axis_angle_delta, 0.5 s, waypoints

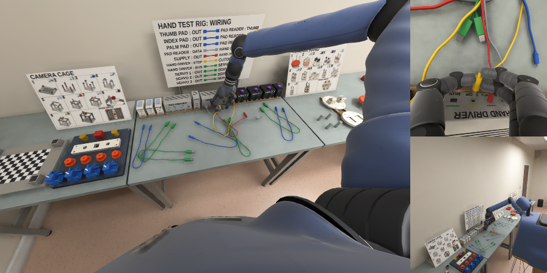R 763 -250 35, 0 20 -98, -17 96 20, 6, tips 0 -16 158, 15 13 160, -15 13 160. Base. Head -12 52. Camera 130 -22 614, 60 -12 -79, -21 -98 0

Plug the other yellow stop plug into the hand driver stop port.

position: 0.3 0.1 0.1; rotation: -0.40 -0.86 0.32 0.1; gripper: 0.0; thumb: 0.0 0.6 -0.3; index: 0.0 -0.5 -0.2; middle: 0.0 -0.6 -0.3
base: 0.0 0.0 0.0
